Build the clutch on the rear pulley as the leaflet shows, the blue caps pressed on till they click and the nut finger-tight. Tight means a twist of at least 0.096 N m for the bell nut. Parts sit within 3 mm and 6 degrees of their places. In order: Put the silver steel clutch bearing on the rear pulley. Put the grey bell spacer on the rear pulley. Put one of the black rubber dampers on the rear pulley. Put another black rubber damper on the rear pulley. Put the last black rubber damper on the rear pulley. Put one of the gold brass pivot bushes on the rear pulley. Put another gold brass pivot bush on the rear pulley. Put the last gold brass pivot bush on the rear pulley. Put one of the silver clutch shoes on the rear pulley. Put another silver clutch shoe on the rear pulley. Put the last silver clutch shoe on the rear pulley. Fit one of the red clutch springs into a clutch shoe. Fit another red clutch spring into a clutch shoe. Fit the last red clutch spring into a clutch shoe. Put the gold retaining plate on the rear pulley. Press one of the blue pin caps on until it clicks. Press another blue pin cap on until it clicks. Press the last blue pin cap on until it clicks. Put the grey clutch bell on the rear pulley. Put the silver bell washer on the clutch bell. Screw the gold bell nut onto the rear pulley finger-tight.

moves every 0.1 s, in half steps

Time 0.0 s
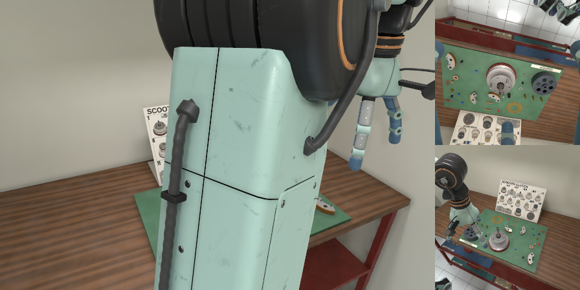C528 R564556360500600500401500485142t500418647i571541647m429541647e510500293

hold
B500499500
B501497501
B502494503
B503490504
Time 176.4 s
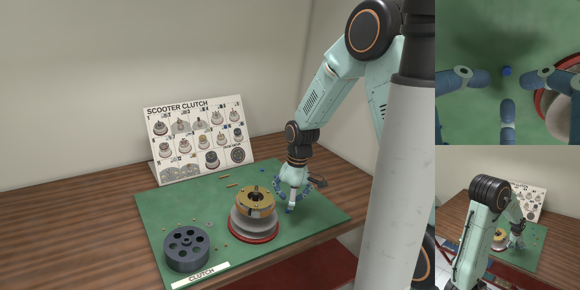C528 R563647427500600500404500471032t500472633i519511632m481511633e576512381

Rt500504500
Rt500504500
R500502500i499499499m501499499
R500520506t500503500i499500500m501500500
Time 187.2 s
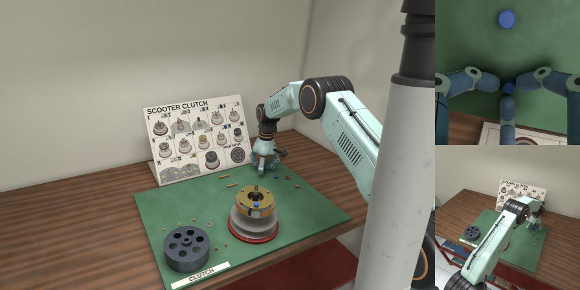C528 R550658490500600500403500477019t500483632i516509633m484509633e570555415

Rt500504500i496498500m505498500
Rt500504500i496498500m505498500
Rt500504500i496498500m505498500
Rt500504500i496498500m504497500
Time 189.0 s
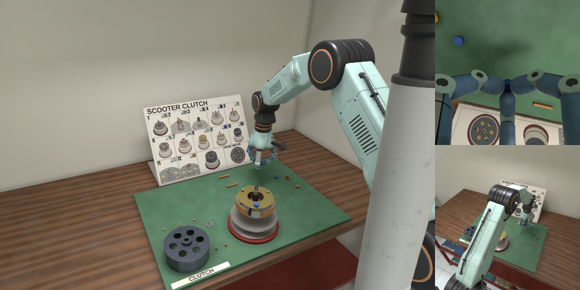C528 R543640471500600501403500477008t500488632i511506632m490506632e568532400

R457464407
R456462405
R456458403
R461460403497498500500
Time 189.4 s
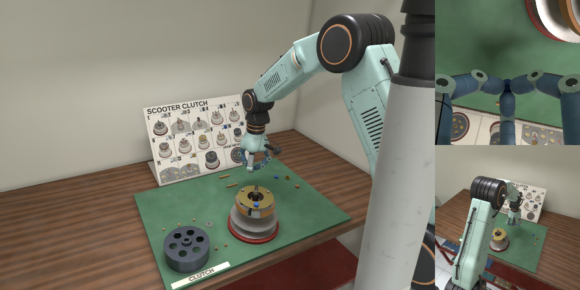C528 R532630447500600501403500477008t500487632i511506632m490506632e566519386

R466462401
R466464401
R464470405
R470480420
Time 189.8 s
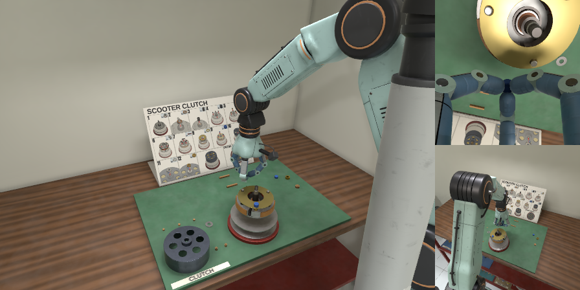C528 R526624428500600501403500477008t500487632i511506632m490506632e567509371

R477494441
R486510466
R493520487
R497516497
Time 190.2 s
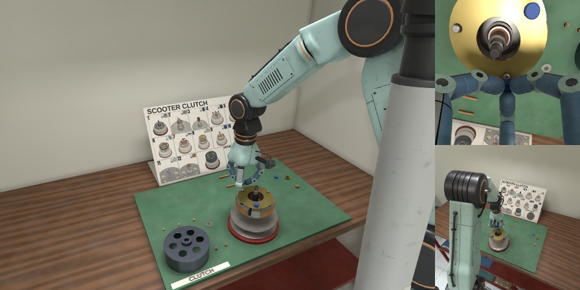C528 R523625419500600500403500477008t500487632i511506632m490506632e567508368

R500506500
hold
hold
R501506501
R503510503
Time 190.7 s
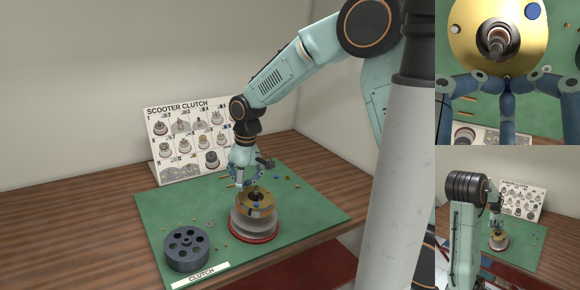C528 R523626419500600500403500477008t500487632i511506632m490506632e566508369

R501512501
R500510500
R500510500
R501510499
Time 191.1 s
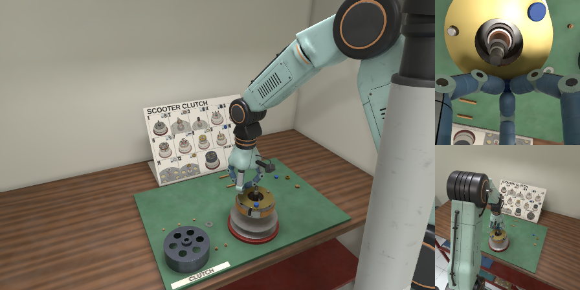C528 R523629420500600500403500477008t500487632i511506632m490506632e566509370

R501510499
R501512501
R501510501
R500512500
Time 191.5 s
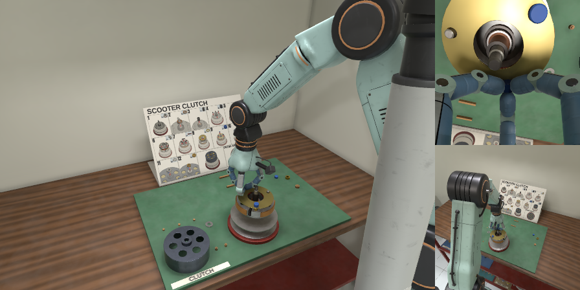C528 R523630419500600500403500477008t500488631i511506632m490506632e565509370

R500508500
R501506501
R501502501
R501500501t500503499i495497497m504497498
Rt500501499i498499499m502499499
Rt500499500i501500500m499500500
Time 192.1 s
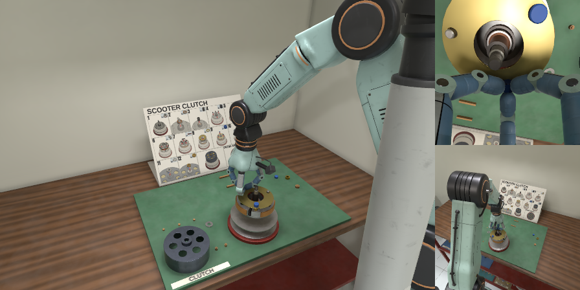C528 R523630419500600500403500477008t500488631i511506632m490506632e565509370

Rt500496500i503501500m497501500
Rt500494500i505503500m495503500
R500500500t500494500i506504500m494503500
Rt500496501
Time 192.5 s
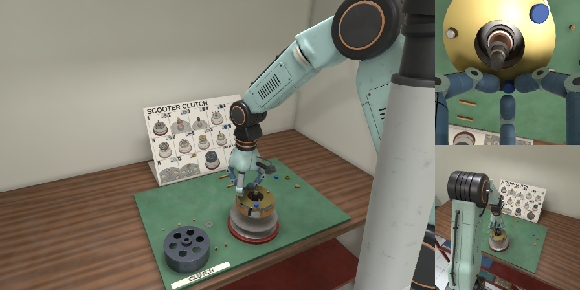C528 R523630420500600500403500477020t500482631i516509632m485509632e565509370

Rm497501501
Rt500499501
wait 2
R503478506
R509458517t500499500m499501500
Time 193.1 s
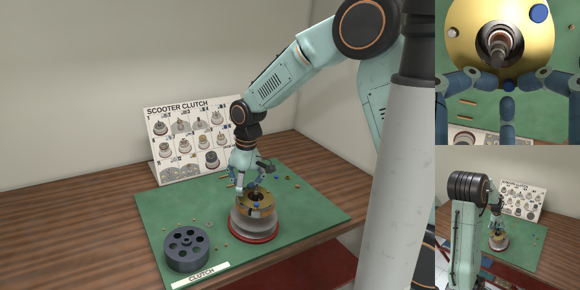C528 R523628420500600500403500476024t500480633i518510632m483509633e566509370

R528462542500498500500
R546476568500496500500
R554496582500492500500
R558514583500486500500
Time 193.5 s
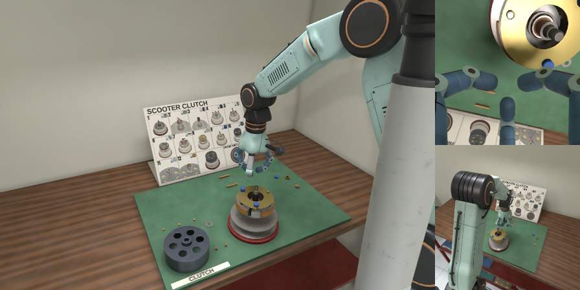C528 R532622433500600500404500473025t500479633i518510632m482510633e569509373

R560524585501484499500
R557526587501486499500
R557526587501486499500
R556524586501484499500
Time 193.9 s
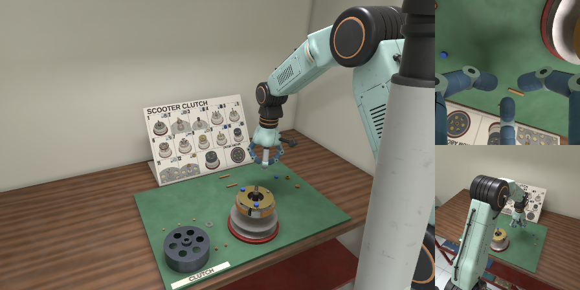C528 R545628452500600499407500462025t500479633i518510632m482510633e571516385

R556528586503484500500
R556536586503486500500
R550540575501490499500
R543546562
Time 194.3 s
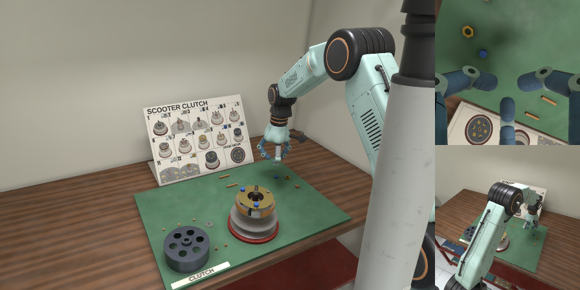C528 R557635470500600499412500453025t500479633i518510632m482510633e574527398

R530554547503498500500
R519556532
R507544516
R501532504
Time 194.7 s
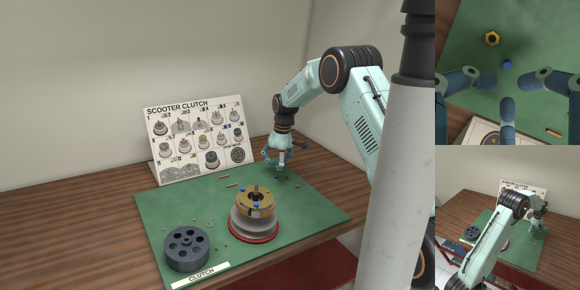C528 R562646478500600500412500452025t500479633i518510632m482510633e576536406

R500516500
R499504499500500500500
hold
R500500500
R500504500
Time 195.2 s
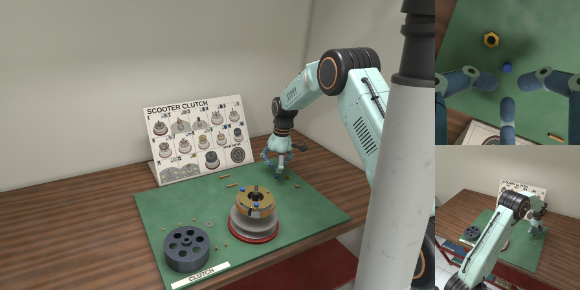C528 R562648478500600500412500452025t500479633i518510632m482510633e575537407

R503520500
R504536499
R506544500
R503540500
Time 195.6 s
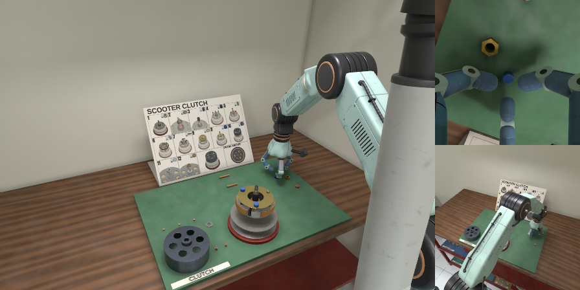C528 R562654478500600500412500452025t500479633i518510632m482510633e575540409

R500528500
R500512500
R500504500
hold
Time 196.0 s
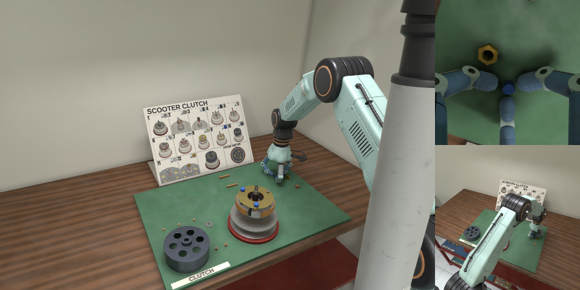C528 R562658478500600500412500452025t500479633i518510632m482510633e575542410

Rt500505500i496498501m504498500
hold
Rt500505500i496497500m504497500
Rt500504500i495497500m505497500
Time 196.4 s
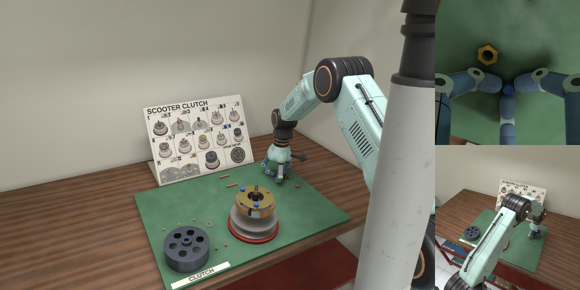C528 R562658478500600500412500452016t500485633i514508633m486508633e575542410

Rt500504500i495497500
Rt500504500m505498500
Rt500499500i499499499m501500499
Rt500501498i497498497m504498497
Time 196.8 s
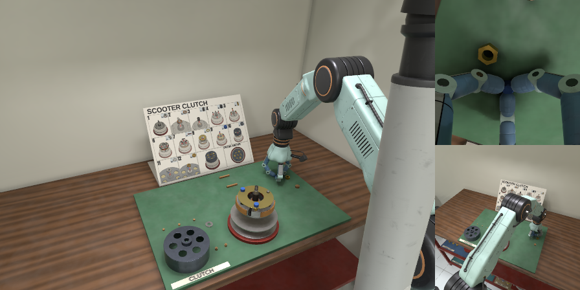C528 R562658478500600500412500452011t500487633i512507633m488507633e575542410

Rt500503497i494496495m506497495
Rt500505497i492496495m507496495
hold
Ri493497496
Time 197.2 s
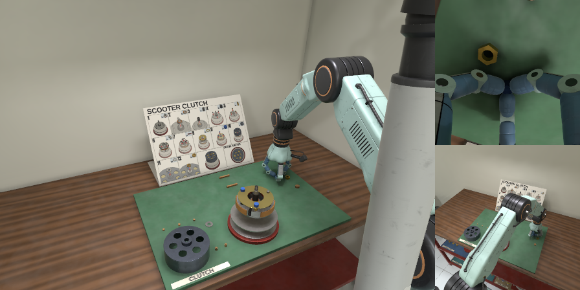C528 R562658478500600500412500452008t500488632i511506632m489506632e575542410

hold
hold
R497476494
R494448486
R487428462t500503498i494497496m505497497
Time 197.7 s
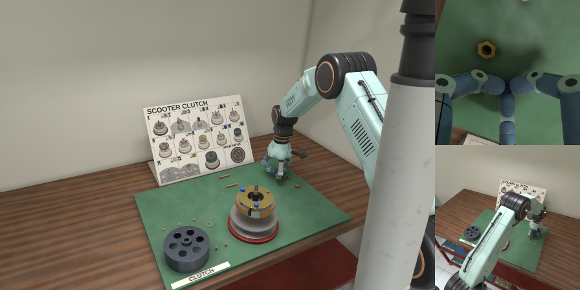C528 R562655477500600500412500452008t500488632i511506632m489506632e575538408

R480422438t500502499i495498497m504498498
R473428420t500502498m504498497
R470438408497502500500t500503498i494497496m505497497
R466452401497504500500m506497496
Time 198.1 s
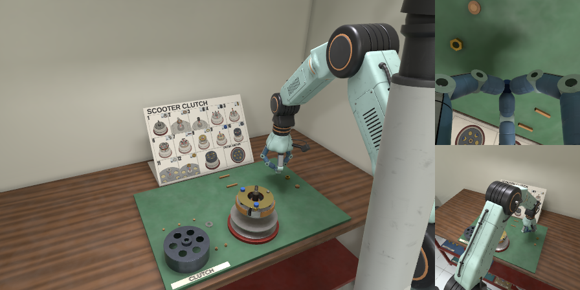C528 R556637460500600501412500452008t500487632i510506632m489506632e574522393

R464464400t500504498
R463466398499504499500
R463464398
R466462401499504501500t500504497i494497495
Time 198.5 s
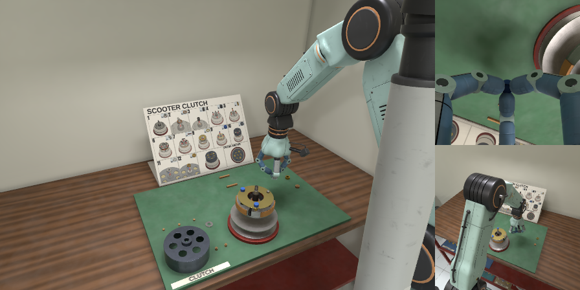C528 R548629438501600501411501455008t500488632i510506632m489506632e574510376

R470462405
R477474421497502500500
R481488436
R487506462
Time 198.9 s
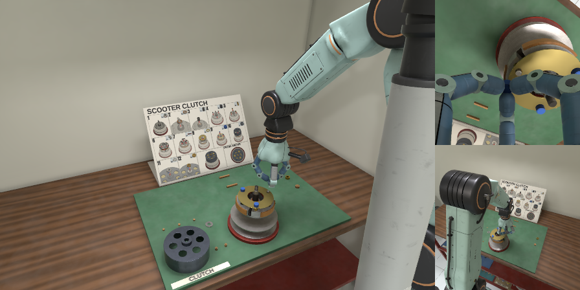C528 R543623420500600501410501456008t500488632i510506632m489506632e576503363

R494520486t500503498i495497497m505497497
R499516499t500502498i496498497m504498497
hold
hold
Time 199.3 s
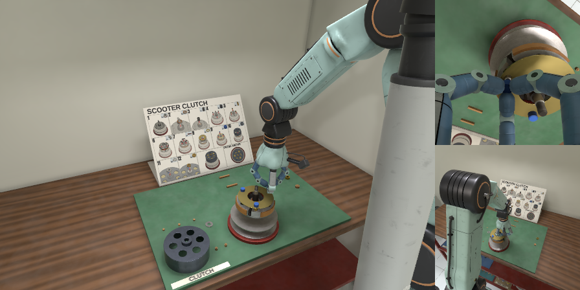C528 R542626418500600500410500456008t500487632i510506632m489506632e575504364

R499506501
R497510503
R499510501
R501508499
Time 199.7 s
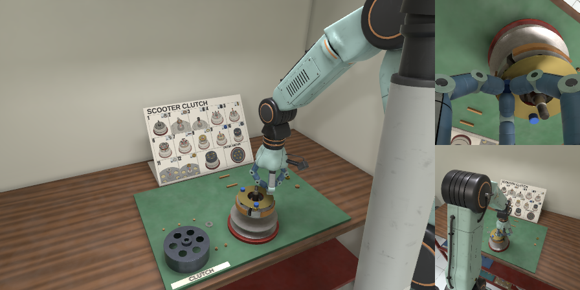C528 R542628418500600500410500456008t500487632i510506632m489506632e574505365

R501508499
R500510500
R500510500
R500508500i496498498m504498498
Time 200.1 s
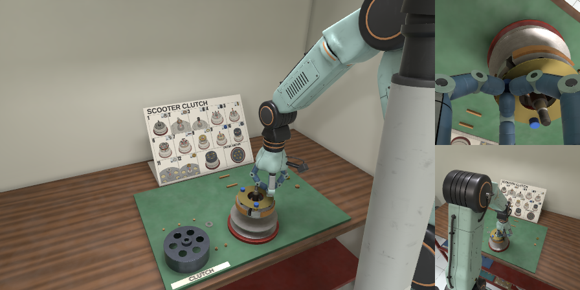C528 R542629418500600500410500456007t500488631i510505631m490505631e574505366

R499510499t500503499m505498498
R499512499t500504499i495497498m506497497
R500508497i494497497
R500504497t500504498
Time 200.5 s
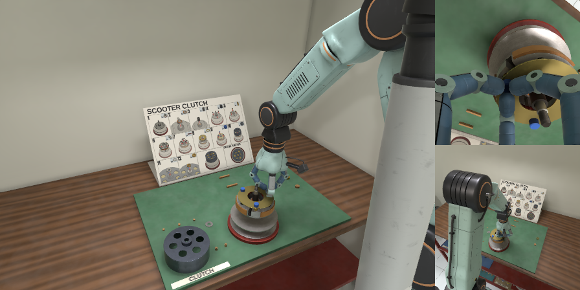C528 R542630418500600501410500456007t500487631i510505631m489505631e574505366

R499502499
R499498499t500503498i496498497m505498497
Rt500501499i498499499m502499499
Rt500499500i501501500m499501500
Rt500497500i503502500m497502500
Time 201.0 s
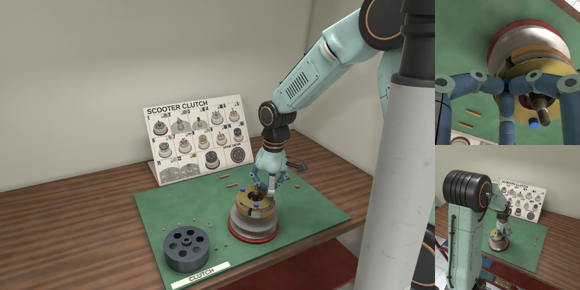C528 R542629418500600500410500456008t500487632i510505632m489505632e574505366

Rt500495500i505503500m495503500
Rt500495500i507505500m494504500
Rt500496501m496503501
Ri503502501
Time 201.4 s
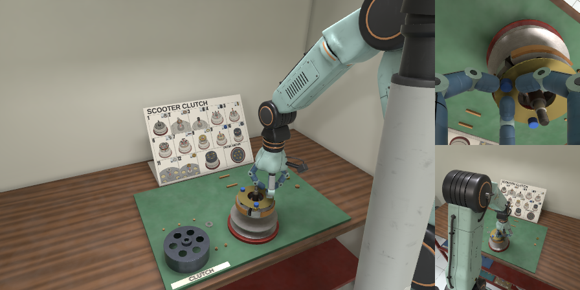C528 R542629418500600500410500456021t500481632i516510632m484509632e574505366

Rm499501501
hold
hold
R499480499
R491458494
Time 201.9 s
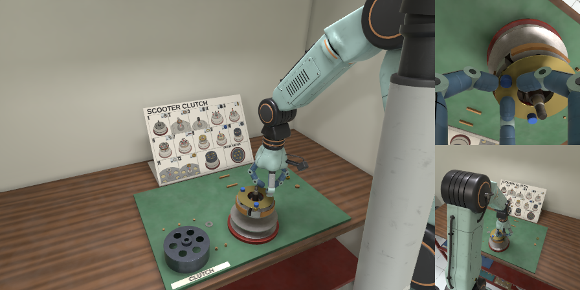C528 R541626418500600500410500456023t500480633i517510632m483510632e575504365

R473444482
R452442469t500494500i505503500m495503500
R431462459t500490500i508505500m492505500
R416490454
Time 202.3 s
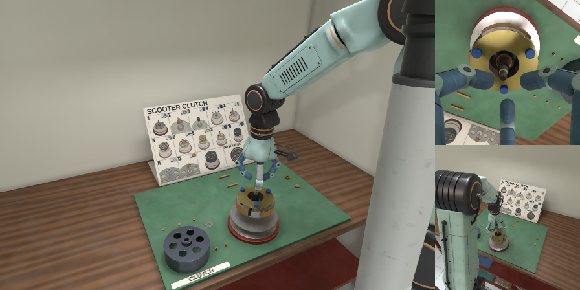C528 R532616412500600501410501456032t500475633i520512632m480512632e576502358

R409510452t500496500m495503500
R411522451499502501500t500499500
R411526448
R412528447
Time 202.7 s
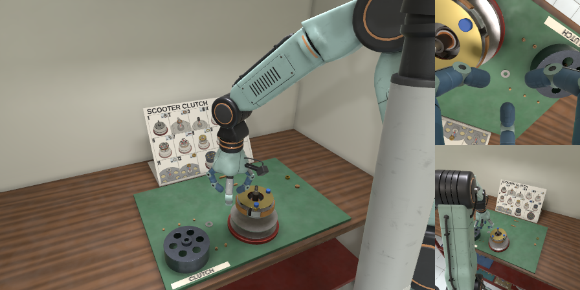C528 R510621399501600501410501457042t500471633i525515632m475515633e567504359

R411526445
R411526448499502501500
R414528454
R425534462
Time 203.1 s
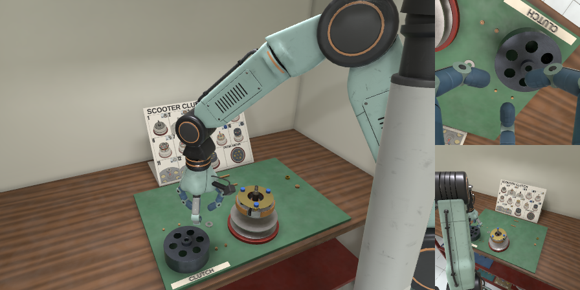C528 R491627388501600500409501458042t500471633i525515632m475515633e554510360

R446542472
R463548480
R482542490
R494532497
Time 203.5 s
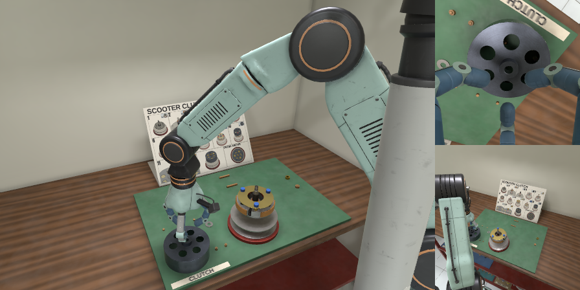C528 R484636385501600500409501458042t500471633i525515632m475515633e545516361

R500514500
hold
R500500500
hold
R500504500
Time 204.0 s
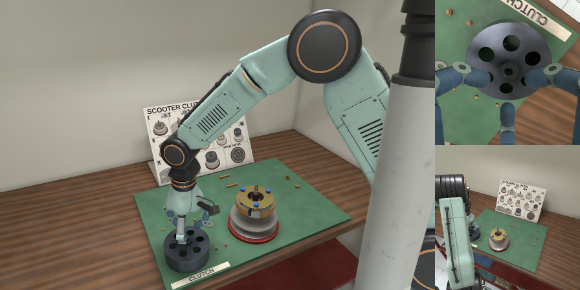C528 R484637385500600500409500458042t500471633i525515632m475515633e544516362

R500520500
R500538500500498500500
R497546500
R497542500
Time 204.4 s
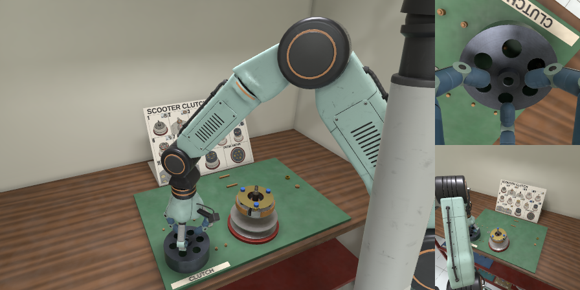C528 R483644385501600500410500457042t500471633i525515632m475515633e540519363

R497528500
R499514499
R499504499
hold
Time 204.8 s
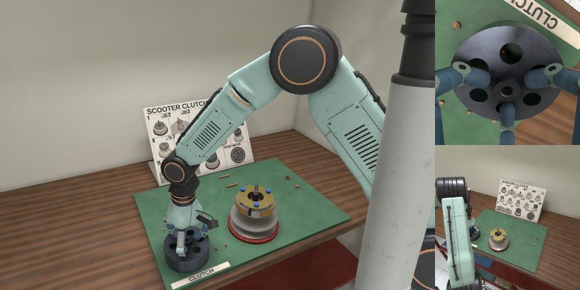C528 R483648385500600500410500457041t500471633i525515632m475514632e538521364

Rt500507500i495497500m505498500
Rt500513500i490494500m510495500
Rt500512500m500501500
Rt500499499i499499499m501499499
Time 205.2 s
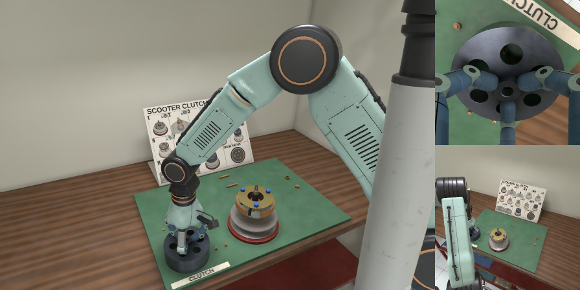C528 R483648385500600500410500457027t500480633i518511633m480512632e538521364

Rt500500497i497498496m504497496
Rt500504495i492494492m511493493
Rt500504497i494496496m508495496
Rt500503500i497498500m502499501
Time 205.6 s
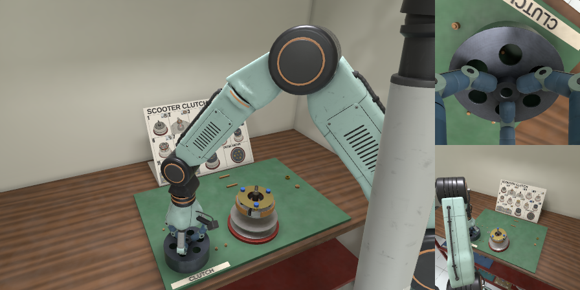C528 R483648384500600500410500457023t500479631i517510630m484509629e538522364

R500488500t500504499i496498499m503498500
R500474500t500505499i495497498m505497499
R500450503t500506497i493496496m506496496
R504426507t500507497i492495496m507496496
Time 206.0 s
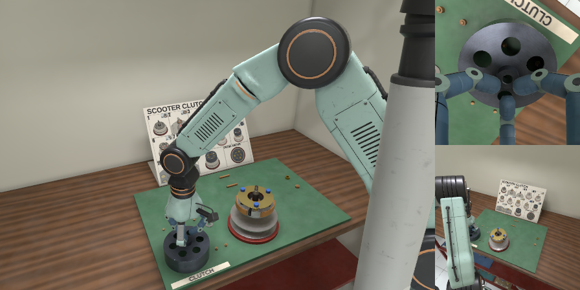C528 R483640385500600500410500457013t500484630i512507629m488507628e541519363

R517414511t500505498i493496497m506497497
R531414517t500500503i502501504m498501505
R547418527t500499502i501501503m499501503
R561430535t500498503i504502505m496502505
